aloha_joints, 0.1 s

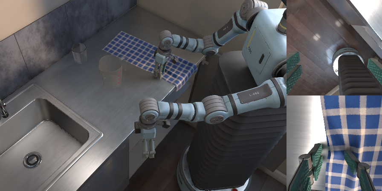R joints 19 15 92 18 -109 42, 399 -283 930, 4 4 -100, -65 -75 -6, 48. L joints 63 0 42 0 -106 0, 552 212 1058, 0 0 -100, 0 -100 0, 120. Torso joints 490. Camera 675 782 2090, -11 -61 -78, -99 12 4
[1.107, 0.000, 0.735, 0.000, -1.843, -0.001, 1.00, 0.330, 0.262, 1.609, 0.309, -1.899, 0.739, 0.40, 0.490]

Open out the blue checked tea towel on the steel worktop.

[1.113, 0.001, 0.721, 0.000, -1.835, -0.002, 1.00, 0.327, 0.269, 1.608, 0.337, -1.879, 0.746, 0.36, 0.490]
